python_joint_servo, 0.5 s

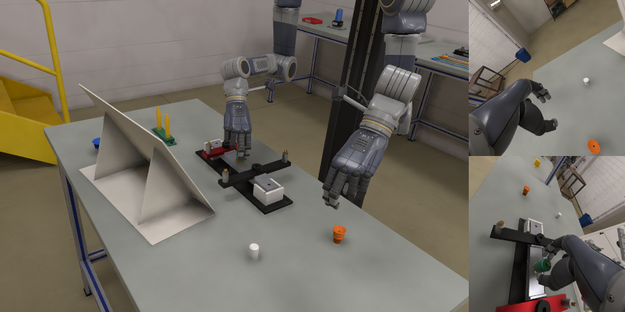R joints 28 1 -50 96 26 -70 -45, 381 -2 91, 1 -1 -100, 44 90 0, 37, tips 15 21 124, 24 73 125, 7 73 125, -10 41 66, -21 39 59. L joints 70 12 -37 109 18 -82 -15, 421 398 195, 0 0 -100, -97 -24 0, 44, tips 15 -17 124, 23 -76 126, 6 -76 125, -10 -40 66, -21 -39 59. Torso joints 770. Base. Camera 962 791 635, -50 -71 -50, -83 55 5
right.servo_j([0.487, 0.025, -0.869, 1.684, 0.450, -1.214, -0.780])
right.gripper.move(0.037)
right.move_thumb(0.015, 0.021, 0.124)
right.move_index(0.024, 0.073, 0.125)
right.move_middle(0.007, 0.073, 0.125)
right.move_ring(-0.010, 0.041, 0.066)
right.move_little(-0.021, 0.039, 0.059)
left.servo_j([1.228, 0.211, -0.640, 1.897, 0.317, -1.438, -0.254])
left.gripper.move(0.044)
left.move_thumb(0.015, -0.017, 0.124)
left.move_index(0.023, -0.076, 0.126)
left.move_middle(0.006, -0.076, 0.125)
left.move_ring(-0.010, -0.040, 0.066)
left.move_little(-0.021, -0.039, 0.059)
torso.move(0.770)
base.move(0.000, 0.000, 0.000)

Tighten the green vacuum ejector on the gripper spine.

right.servo_j([0.278, 0.569, -0.995, 1.224, 1.112, -1.587, -1.610])
right.move_thumb(0.015, 0.020, 0.124)
right.move_little(-0.022, 0.039, 0.059)
left.servo_j([1.230, 0.210, -0.639, 1.900, 0.319, -1.441, -0.256])
left.gripper.move(0.045)
left.move_thumb(0.015, -0.018, 0.124)
left.move_index(0.024, -0.077, 0.126)
left.move_middle(0.006, -0.077, 0.125)
left.move_little(-0.021, -0.039, 0.058)
